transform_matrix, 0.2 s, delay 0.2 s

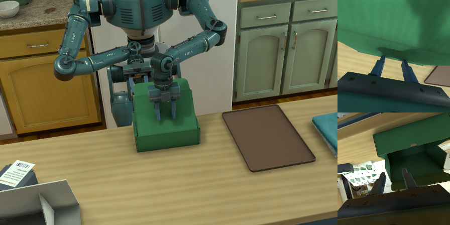R 395 -57 1005, 93 -1 -38, 2 100 2, 45. L 569 17 994, 14 0 -99, 1 100 0, 45. Base. Camera 1834 -156 1938, -80 12 -59, 17 98 -4
right matrix: -0.377 0.023 0.926 0.395 0.026 1.000 -0.014 -0.057 -0.926 0.019 -0.377 1.005; gripper: 0.045
left matrix: -0.990 0.007 0.141 0.569 0.008 1.000 0.002 0.017 -0.141 0.003 -0.990 0.994; gripper: 0.045
base: 0.000 0.000 0.000

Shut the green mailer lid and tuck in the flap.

right matrix: -0.587 0.013 0.809 0.384 0.016 1.000 -0.004 -0.028 -0.809 0.010 -0.587 1.028
left matrix: -0.990 0.006 0.140 0.569 0.006 1.000 0.001 0.017 -0.140 0.002 -0.990 0.994
